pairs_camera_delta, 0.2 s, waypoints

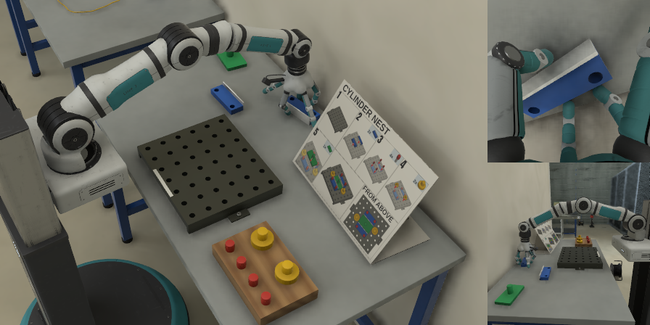R 176 -189 2083, 7 65 75, 74 -54 40, 68, tips 0 -42 146, 113 -37 129, 25 34 146, -25 34 146, -113 -37 129. Base. Camera 1372, 0 -70 -71

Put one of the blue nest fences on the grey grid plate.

position x=+1 y=-1 z=+0 grip=+1 thumb thumb_x=+0 thumb_y=+0 thumb_z=+0 index index_x=+0 index_y=+0 index_z=+0 middle middle_x=+0 middle_y=+0 middle_z=+0 ring ring_x=+0 ring_y=+0 ring_z=+0 little little_x=+0 little_y=+0 little_z=+0 | base forward=+0 left=+0 turn_left=+0.0
